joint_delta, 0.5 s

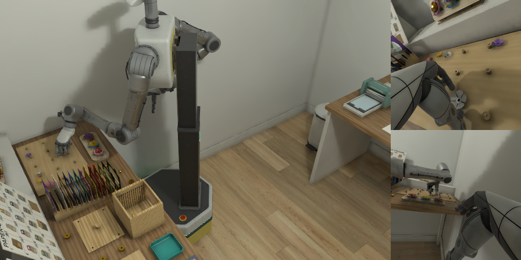R joints -55 37 -25 134 106 -6 -76, 162 -141 58, 32 54 -78, 87 16 47, 104, tips 9 -10 133, 25 112 135, 6 113 135, -11 113 131. L joints 12 5 -29 87 -26 -100 103, 548 216 10, 7 -4 -100, -28 -96 1, 28, tips 15 -20 122, 17 -81 123, 7 -47 80, -11 -43 71. Torso joints 868. Base. Camera -226 1709 1349, 3 -79 -62, -100 -4 0

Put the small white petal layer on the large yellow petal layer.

Rt500500500i500500500m500500500r500500500 L499500500500500501500486t502491500i501508500m500500499r500500500 B500500500
